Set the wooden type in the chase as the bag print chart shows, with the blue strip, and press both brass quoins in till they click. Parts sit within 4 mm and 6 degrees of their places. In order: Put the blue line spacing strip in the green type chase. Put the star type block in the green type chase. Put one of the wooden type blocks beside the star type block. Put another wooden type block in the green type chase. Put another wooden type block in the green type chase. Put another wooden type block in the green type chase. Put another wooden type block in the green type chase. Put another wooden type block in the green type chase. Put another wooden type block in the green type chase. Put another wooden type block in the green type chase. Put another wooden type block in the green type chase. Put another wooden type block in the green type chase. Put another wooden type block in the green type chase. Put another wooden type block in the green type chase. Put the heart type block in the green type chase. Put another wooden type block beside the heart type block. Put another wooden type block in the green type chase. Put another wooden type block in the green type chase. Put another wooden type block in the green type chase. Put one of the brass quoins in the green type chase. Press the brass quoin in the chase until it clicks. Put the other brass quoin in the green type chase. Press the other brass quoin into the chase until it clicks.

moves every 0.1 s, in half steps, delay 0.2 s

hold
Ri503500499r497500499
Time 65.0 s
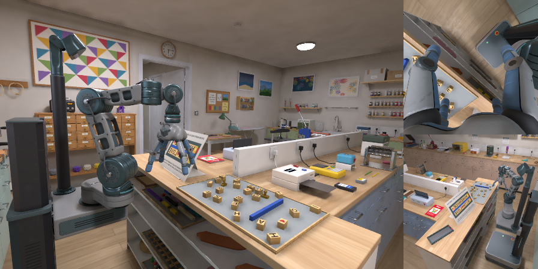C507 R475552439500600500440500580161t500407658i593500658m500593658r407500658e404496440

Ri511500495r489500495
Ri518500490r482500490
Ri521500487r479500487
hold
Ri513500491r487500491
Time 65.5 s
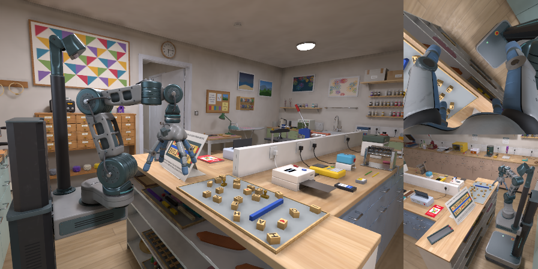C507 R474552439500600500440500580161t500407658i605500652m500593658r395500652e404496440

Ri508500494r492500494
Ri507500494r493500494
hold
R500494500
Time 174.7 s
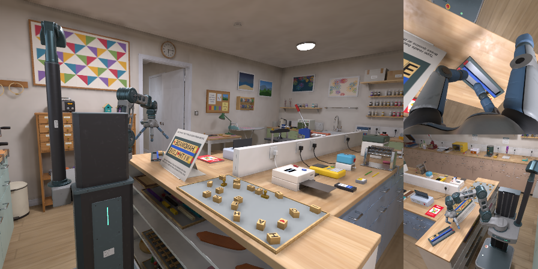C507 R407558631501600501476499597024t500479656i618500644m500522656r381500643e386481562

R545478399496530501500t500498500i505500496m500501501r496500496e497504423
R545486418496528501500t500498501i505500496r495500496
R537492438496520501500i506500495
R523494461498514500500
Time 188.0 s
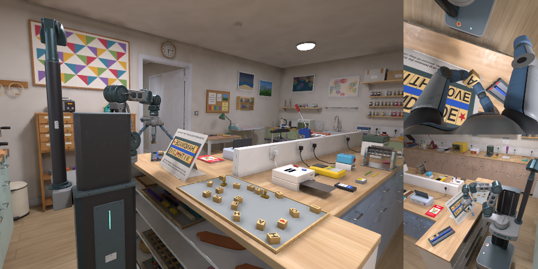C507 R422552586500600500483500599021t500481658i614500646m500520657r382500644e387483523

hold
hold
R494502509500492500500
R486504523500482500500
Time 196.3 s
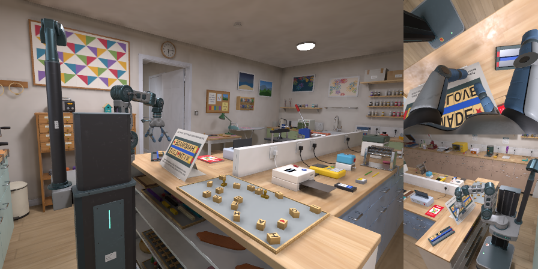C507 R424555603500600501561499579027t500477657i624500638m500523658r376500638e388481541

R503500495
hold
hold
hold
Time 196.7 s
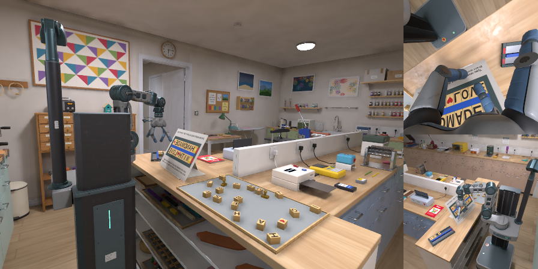C507 R427555598500600500562500578027t500477657i624500638m500523658r376500638e387481539

B495500500
B485500500
B474500500
R503500495500500500500 B465500499
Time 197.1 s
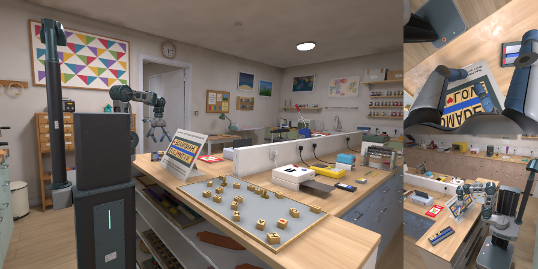C507 R427555598500600500562500578027t500477657i624500638m500523658r376500638e388481538

Rr500500501 B456500499
R500500500 B449500499
Rr499500500 B443500499
B438500499
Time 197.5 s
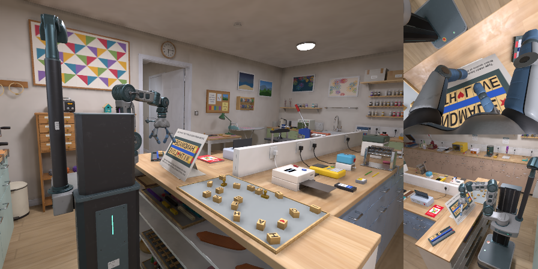C507 R436555586500600500562500578027t500477657i624500638m500523658r376500638e397481526

B435500499
B434500499
B434500498
B437500498
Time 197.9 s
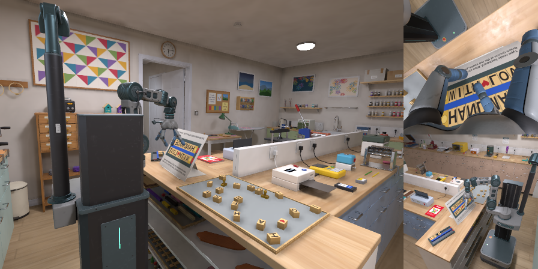C507 R453555565500600500562500578027t500477657i624500638m500523658r376500638e414481505

B442500499
B447500499
B454500499
B463500499
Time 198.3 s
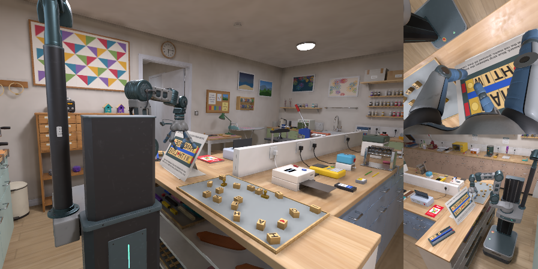C507 R471555542500600500563500578027t500477657i624500638m500523658r375500638e431481483

B473500500
B483500500
hold
hold
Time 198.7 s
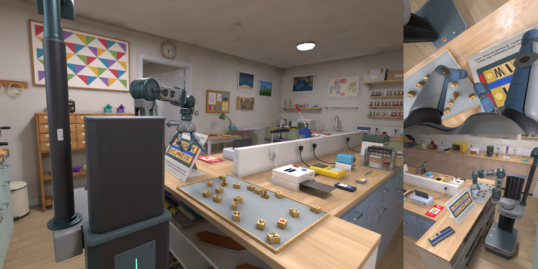C507 R481555528500600500563500578027t500477657i624500638m500523658r375500638e441481469

hold
hold
hold
hold
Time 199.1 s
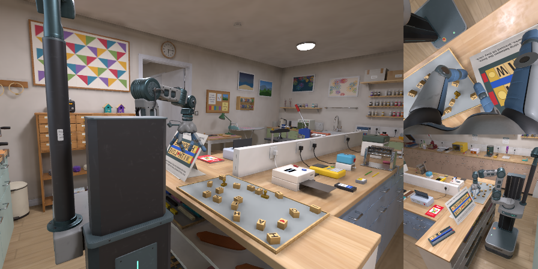C507 R482555527500600500563500578027t500477657i624500638m500523658r375500638e442481468

R509502492
R523502483
R547506468
R569510456500498500500
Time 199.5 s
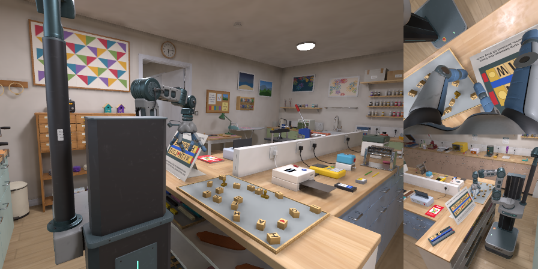C507 R482555527500600500563500578027t500477657i624500638m500523658r375500638e442481468

R588518450500496500500
R600522451500494500500
R606526457500494500500
R607528462500494498500
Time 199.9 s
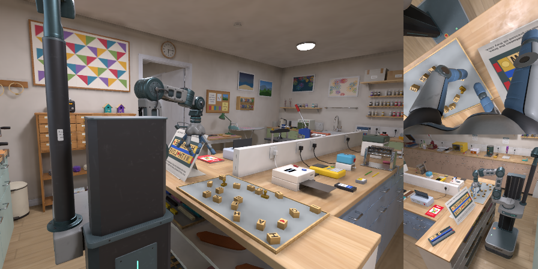C507 R496557519500600500562500579027t500477657i624500638m500523658r375500638e447480467

R608530466
R608532468
R610534470500506498500
R611534474502510498500
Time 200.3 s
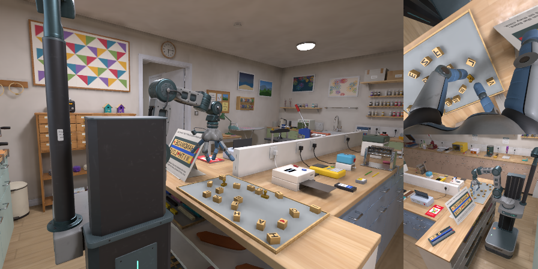C507 R518563510499600500558501581027t500477657i624500638m500523658r375500638e461482470

R610534478502514498500
R609534476500516498500
R608534479500516498500
R602532480502516498500
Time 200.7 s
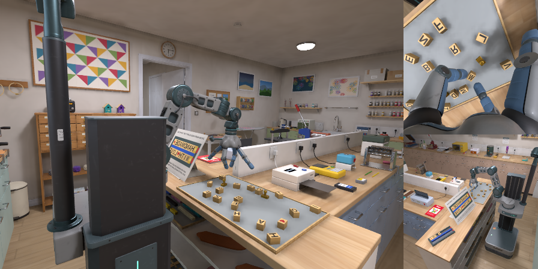C507 R541570504499600500563501578027t500477657i624500638m500523658r375500638e479487473

R588526482501514496500
R571522486499512496500
R547514493500508498500
R528508498
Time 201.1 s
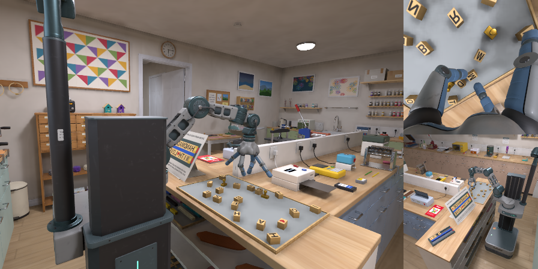C507 R562577499499600500571501570027t500477657i624500638m500523658r375500638e496499474

R512504500502502498500
hold
hold
R500498502
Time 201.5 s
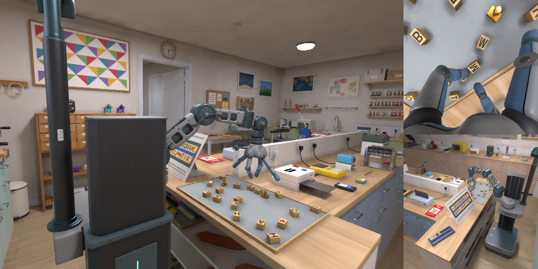C507 R570579498499600500574501567027t500477657i624500638m500523658r375500638e502505475

hold
hold
hold
R495512505
R492526510
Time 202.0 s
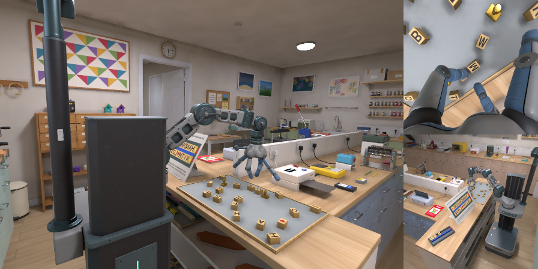C507 R570579498500600500574500567027t500477657i624500638m500523658r375500638e502504475

R490538512
R492546510
R493546507
R497540505e508508500
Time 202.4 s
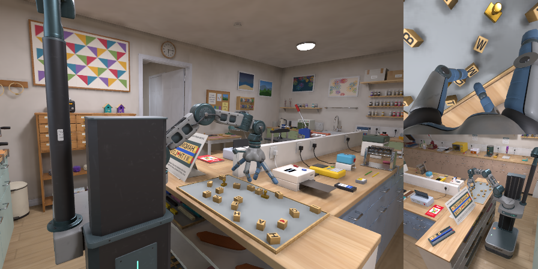C507 R568585500500600500574500567027t500477657i624500638m500523658r375500638e502505476

R498530502e508508498
R500520498e504506499
R498510500e502502500
hold
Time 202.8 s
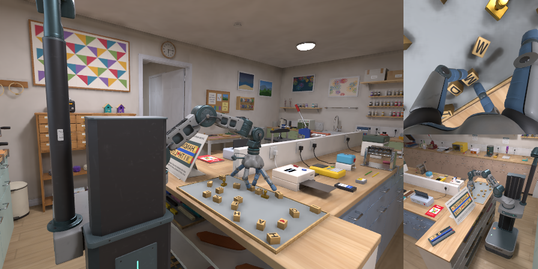C507 R568593501500600500574500567027t500477657i624500638m500523658r375500638e503506476

hold
hold
R500500500t500504500m500495500
hold
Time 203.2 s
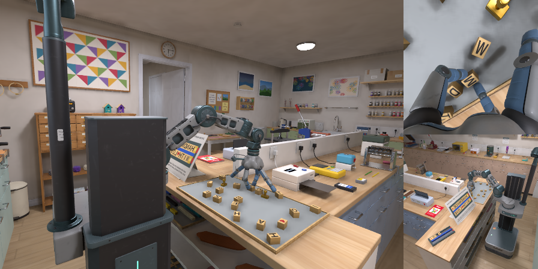C507 R567594501500600500574500567027t500477657i624500638m500523658r375500638e503507476

Rt500504500m500494500
Rt500501500m500498499
Rt500502498i496500503m500496497r503500502
Ri494500505r504500504
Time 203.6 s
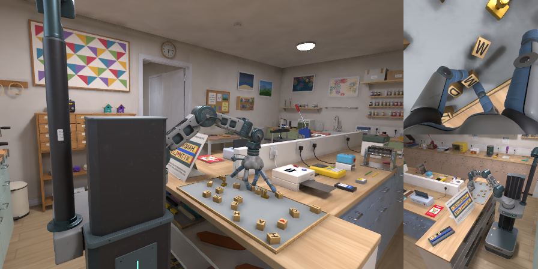C507 R567594501500600500574500567021t500480658i624500638m500520658r375500638e503507476

Rt500504499m500494498r505500504
Ri496500503r507500505
Ri496500503m500495499r505500504
Ri497500503r505500504
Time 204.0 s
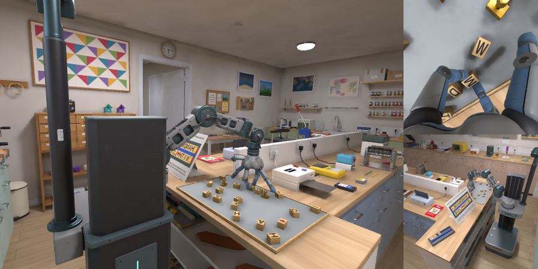C507 R567594501500600500574500567021t500480657i619500642m500519657r380500641e503507476

hold
Ri497500502
hold
R502500498
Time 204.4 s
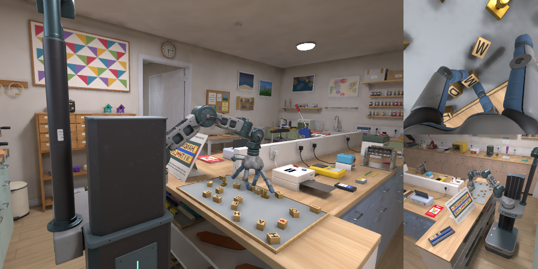C507 R567594501500600500574500567020t500480658i616500645m500520658r385500646e503507476

hold
hold
hold
R500486500
R500468500
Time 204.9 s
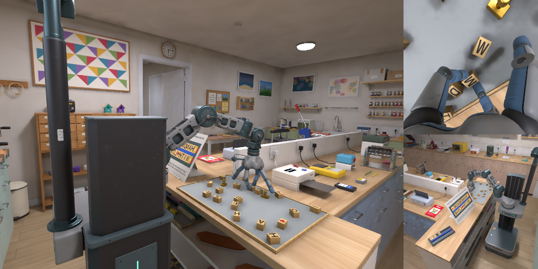C507 R568594501500600500574500567020t500480658i613500646m500520658r386500646e503507476

R496446501
R490432502498500500500
R471440506498496500500
R445456511500490500500
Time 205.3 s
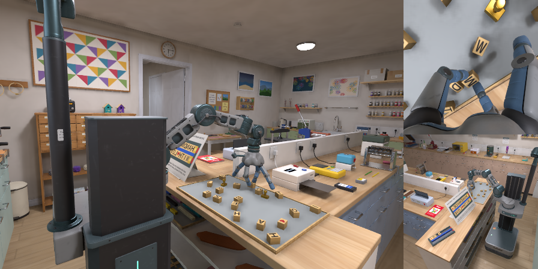C507 R568588501500600500574500567021t500480658i613500646m500520658r386500646e502505476

R415464515500484500500
R393464517498482502500
R382464521498480502500
R378466522500480502500e409452481
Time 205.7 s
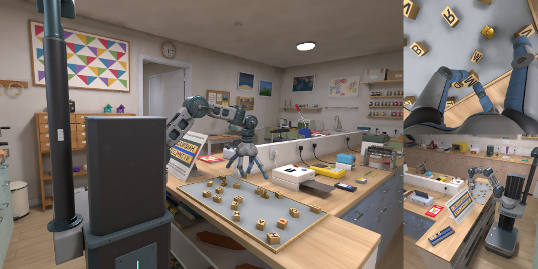C507 R557578502501600500569499572020t500480658i613500646m500520658r386500646e492495475

R378466522500480502500e412460477
R380466522498480502500e414470476
R381466528498480502500
R380468530498482502500
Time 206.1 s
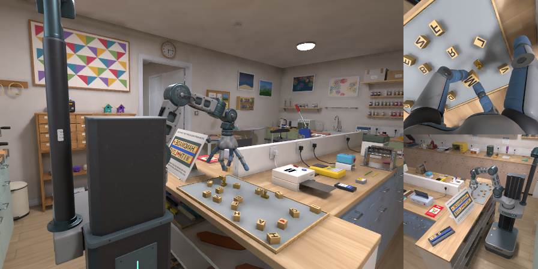C507 R532570507501600500558499581020t500480658i613500646m500520658r386500646e472484472

R380468532498482502500
R381470538500482502500
R384472543500480502500
R391476544498480502500
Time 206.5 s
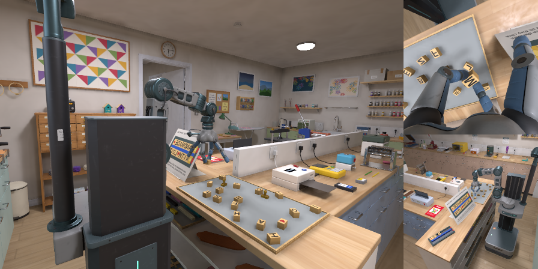C507 R507563513501600500547500588020t500480658i614500646m500520658r386500646e454481467

R406480541499482504500
R424486538499486504500
R448490527500490502500
R467494517
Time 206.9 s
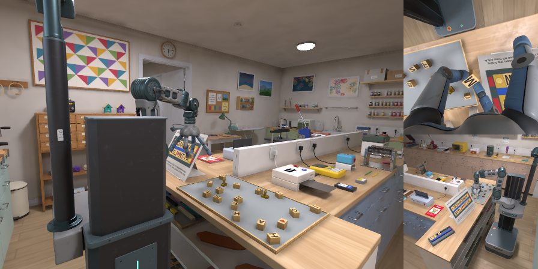C507 R484558522501600500534500594020t500480658i614500646m500520658r386500646e443481464

R485496507500498502500
hold
R500500502
hold
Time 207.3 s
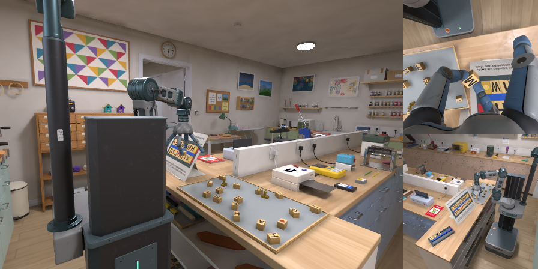C507 R476557526500600500530500596020t500480658i614500646m500520658r386500646e440481464

hold
B502500500
B510500500
B522500500
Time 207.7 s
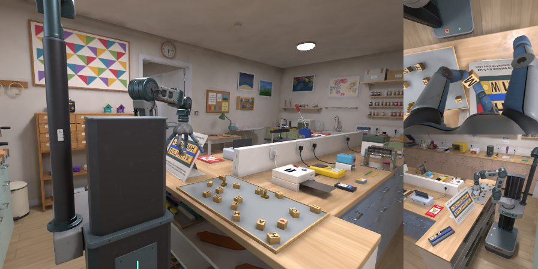C507 R476557526500600500530500596020t500480658i614500646m500520658r386500646e441481464

B533500501
B542500501
B550500501
B557500501
